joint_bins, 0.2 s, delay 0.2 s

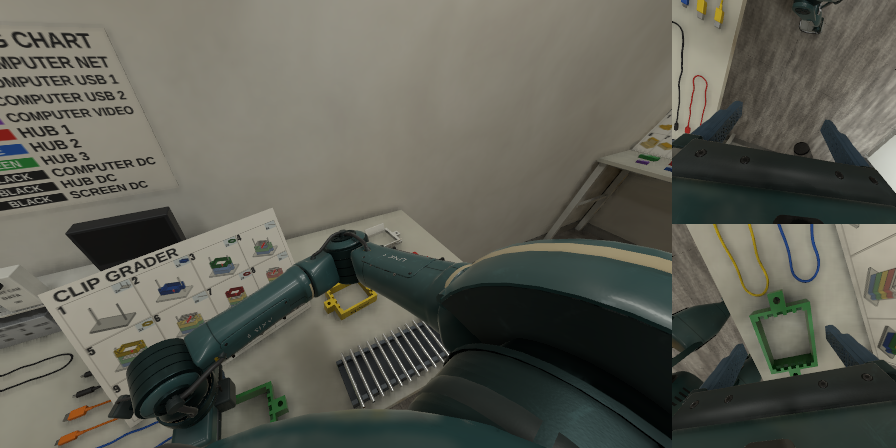R joints 64 7 -92 106 -117 93 24, 300 51 73, 0 0 -100, 97 -26 0, 110. L joints 91 138 -85 140 -86 94 -88, 131 459 227, 0 0 -100, -100 0 0, 110. Torso joints 440. Base. Head -36 37. Camera 99 -51 581, 64 -47 -61, -59 -81 0

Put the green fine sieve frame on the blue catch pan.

124 127 123 122 123 122 125 255 128 128 128 128 128 128 128 255 128 128 128 128 128 128
